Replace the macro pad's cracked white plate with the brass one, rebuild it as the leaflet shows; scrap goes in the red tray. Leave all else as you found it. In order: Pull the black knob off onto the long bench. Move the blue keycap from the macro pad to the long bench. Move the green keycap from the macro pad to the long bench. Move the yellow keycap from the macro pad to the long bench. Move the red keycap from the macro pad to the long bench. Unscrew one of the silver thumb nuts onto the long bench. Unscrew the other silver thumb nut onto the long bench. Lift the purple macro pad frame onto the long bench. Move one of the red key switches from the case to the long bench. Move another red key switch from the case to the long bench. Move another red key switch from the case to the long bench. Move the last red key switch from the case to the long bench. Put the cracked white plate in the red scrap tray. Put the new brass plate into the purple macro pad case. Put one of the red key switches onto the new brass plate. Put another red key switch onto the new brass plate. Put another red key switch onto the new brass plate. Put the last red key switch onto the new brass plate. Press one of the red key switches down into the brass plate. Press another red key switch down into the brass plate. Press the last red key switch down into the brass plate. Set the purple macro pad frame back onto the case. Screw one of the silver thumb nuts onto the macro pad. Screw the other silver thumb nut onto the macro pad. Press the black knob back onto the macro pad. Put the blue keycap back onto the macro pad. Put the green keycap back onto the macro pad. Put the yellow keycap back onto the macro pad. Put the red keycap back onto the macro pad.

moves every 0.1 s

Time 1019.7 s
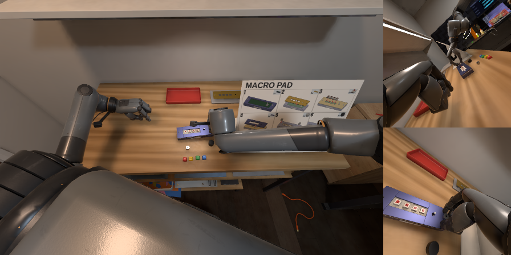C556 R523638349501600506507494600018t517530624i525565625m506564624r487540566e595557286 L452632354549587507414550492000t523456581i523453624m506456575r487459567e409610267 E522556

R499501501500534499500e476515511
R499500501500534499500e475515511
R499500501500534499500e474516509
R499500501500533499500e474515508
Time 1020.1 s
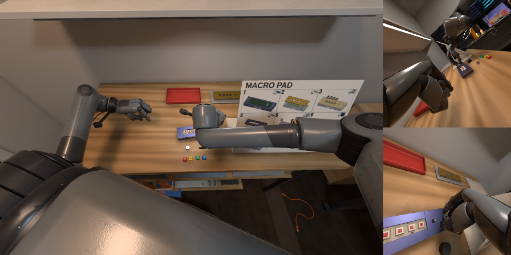C556 R524638349504600505559494580018t517530624i525565625m506564624r487540566e585564290 L452632354549587507414550492000t523456581i523453624m506456575r487459567e409610267 E522556

R500500500500527500500e478511505
R500500500500519500500e485509503
R500499500500510499500
R500500500500504499500
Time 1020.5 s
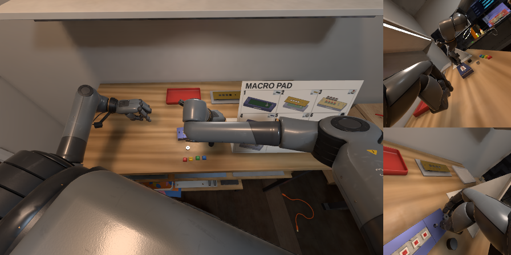C556 R524639349506600503580494559018t517530624i525565625m506564624r487540566e578568292 L452633354549587507414550492000t523456581i523453624m506456575r487459567e409610267 E522556

hold
R500500500
Rt500504500i500496500m500498500
Rt500506499i499494499m500495500
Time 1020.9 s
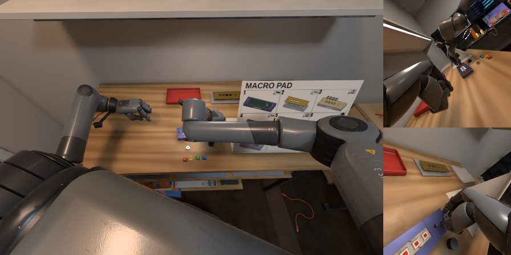C556 R524639349506600503581493558015t517531624i525563625m506563624r487540566e577568292 L452632354549587507414550492000t523456581i523453624m506456575r487459567e409610267 E522556

Ri499493499
Rt500503500i499494500m500495500
R501500500500499500500t500499500i500499500m500495500
R501500500500495500500m500495500
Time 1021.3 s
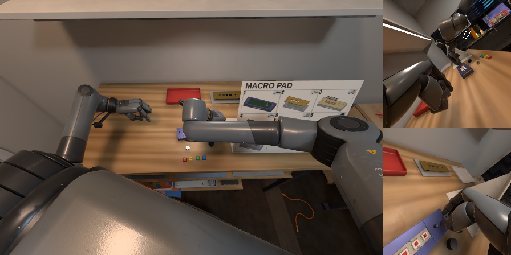C556 R524639349506600503580493560010t517532624i525559625m506558625r487540566e578568292 L452633354549587507414550492000t523456581i523453624m506456575r487459567e409610267 E522556

R500500500500489500500t500505499i500497499m500500499
R500500499500483500500t501510498i500495499m500499499r500500498
R500500499500479500500t500508498m500500499r500500497
R500500499500477500500t500508498i500495498m500498499e518487495
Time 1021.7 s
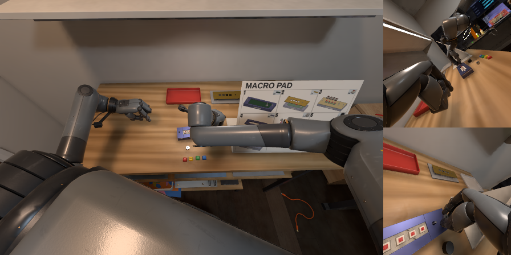C556 R524639349505600505562493578008t517534624i525559625m506558625r487540564e583565291 L452633354549587507414550492000t523456581i523453624m506456575r487459567e409610267 E522556

R501500499500476501500i499494498r500500497e519486495
R501500499500476501500t501509497m500497498r500500497
R501500499500476500500t501510497i499493498
R501500499500476500500i499492498m500497499r500500497
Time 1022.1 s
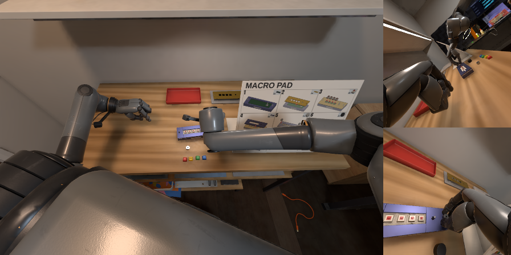C556 R523638349503600506530493595007t517535623i525560625m506557624r487540561e590560288 L452632354549587507414550492000t523456581i523453624m506456575r487459567e409610267 E522556

R501500499500476500500m500497499
R501500499500476500500i499492497r500501497e516487492
R501500500499476500500
R501500500499476500500
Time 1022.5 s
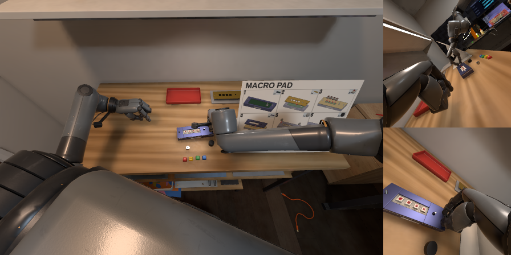C556 R523638350501600506495494600007t518535623i525559625m506557624r487541558e596555285 L452632354549587507414550492000t523456581i523453624m506456575r487459567e409610267 E522556

R501500500500476501500r500501499
R501500500500481501500
R501500500500487500500t500507498i500494498m500498499e505491497
R501500500500493500500t500502500i500498500m500499500
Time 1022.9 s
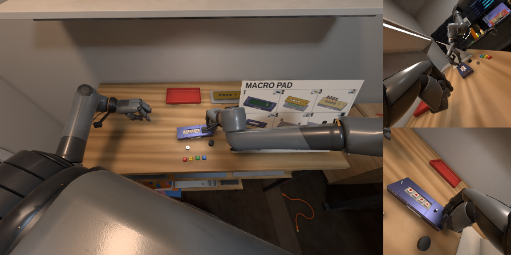C556 R523638350499600507470493595007t518535623i525559625m506557624r487542557e600552283 L452632354549587507414550492000t523456581i523453624m506456575r487459567e409610267 E522556

Rt500499500i500501500m500501500r500499501
Rt500499500i500501500m500502500
Rt500498500i500502500m500502500
Rt500497500i500502500m500503500
Rt500496500i500503500m500504500
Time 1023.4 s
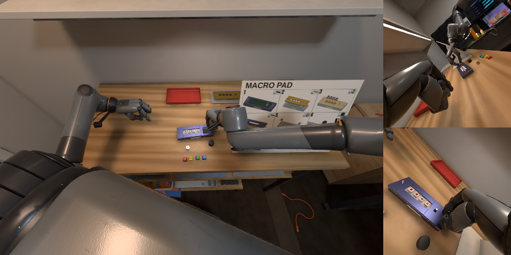C556 R523638350499600507469493595011t518533624i525562625m506559624r487541558e600552283 L452632354549587507414550492000t523456581i523453624m506456575r487459567e409610267 E522556

Rt500498500i500503499m500503500
Rm500502500r500500501
Ri500501500r500499504
R500499500500501500500t499499500m500501500r500499506
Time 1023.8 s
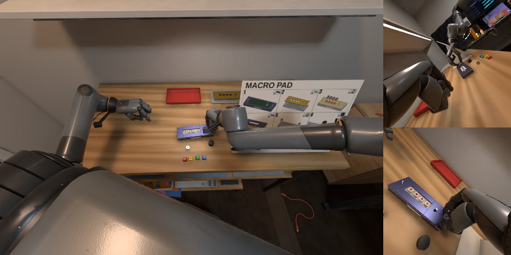C556 R523638350499600507470493595017t518530624i525565625m506563624r487541559e600552283 L452632354549587507414550492000t523456581i523453624m506456575r487459567e409610267 E522556

R500500499500507500500i500499500r500499506
R500500499500514500500r500500505
R499500500500523500500
R499500501500530500500e485512509
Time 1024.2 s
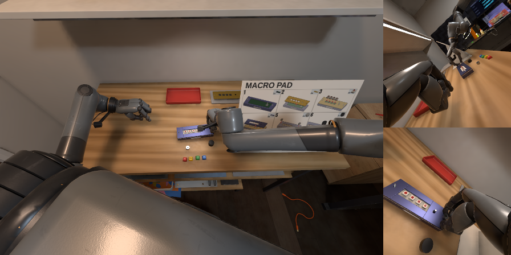C556 R523638350500600506489494599018t517530624i525564625m506563624r487540566e598555284 L452632354549587507414550492000t523456581i523453624m506456575r487459567e409610267 E522556

R499500500500533500500e481512511
R499500500500534500500e478513512
R499500500500534500500e476515511
R499500501500534499500e474515511
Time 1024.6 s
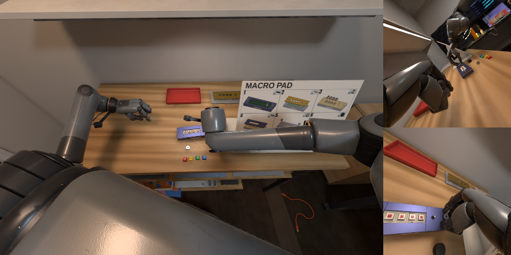C556 R524639349502600506538494592018t517530624i525564625m506564624r487540566e590561288 L452633354549587507414550492000t523456581i523453624m506456575r487459567e409610267 E522556

R499500501500534499500e473516510
R499500500500533499500e474516508
R500499500500527499500e479512505
R500500500500519499500e484508503
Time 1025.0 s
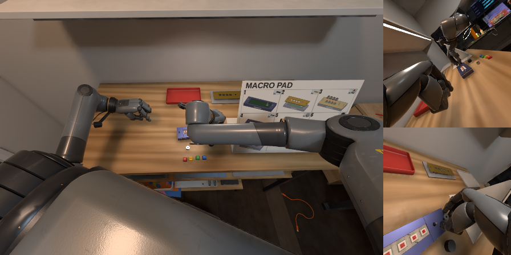C556 R524638349505600504575494566018t517530624i525564625m506564624r487540566e580567291 L452632354549587507414550492000t523456581i523453624m506456575r487459567e409610267 E522556

R500500500500510500500
R500500500500504500500
hold
hold
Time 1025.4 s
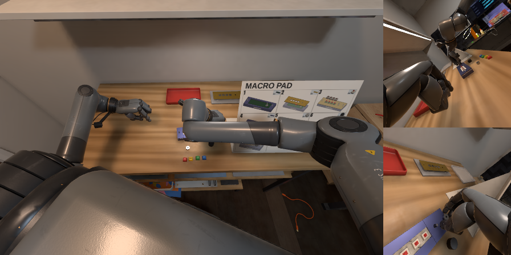C556 R524639349506600503581493558018t517530624i525564625m506564624r487540566e577568292 L452633354549587507414550492000t523456581i523453624m506456575r487459567e409610267 E522556

Rt500505500i500495500m500496500
hold
Rt500505500i500495500m500496500
Rt500505500i499494500m500496500
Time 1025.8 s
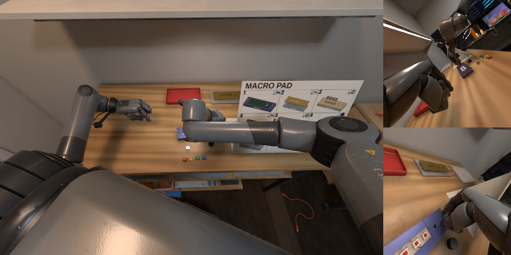C556 R524639349506600503581493558010t517533624i525560625m506560624r487540566e577568292 L452633354549587507414550492000t523456581i523453624m506456575r487459567e409610267 E522556

Rt500500499i500499500m500496501
Rm500498500
R500500499500497500500t501506498i500496498
R500500499500493500500t501511498i499494498m500498498r500500497
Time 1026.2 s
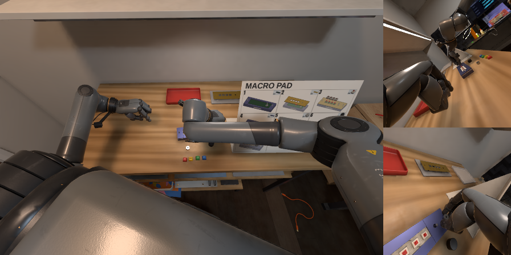C556 R524639349506600503579493561009t517534623i525560625m506558625r487540566e578568291 L452633354549587507414550492000t523456581i523453624m506456575r487459567e409610267 E522556

R500500500500488500500t501509498m500499498
R500500500500483500500r500500497
R501500499500480500500m500498499r500500497
R501499500500479500500r500500497e517488496
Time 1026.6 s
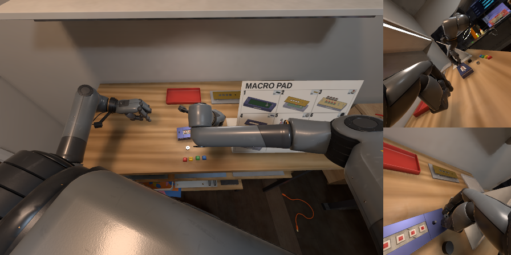C556 R523639349505600505561493579007t517535623i525559625m506559624r487540562e583566290 L452633354549587507414550492000t523456581i523453624m506456575r487459567e409610267 E522556

R501500500500479500500m500497499e516488496
R501500499500479500500t501508498r500500497e516489495
R501500499500479501500t501509498i499494498m500497499
R501500500500479501500r500501497
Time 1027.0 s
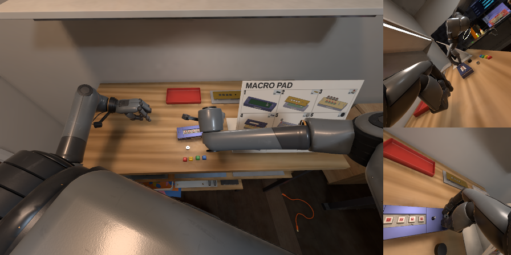C556 R523638349503600506533493594007t516535624i525559625m506558624r487540559e590561288 L452632354549587507414550492000t523456581i523453624m506456575r487459567e409610267 E522556

R501500500500480500500
R501499499500480500500t502509497
R501499499500479500500r500501499e513489493
R501500500500479500500e512488494
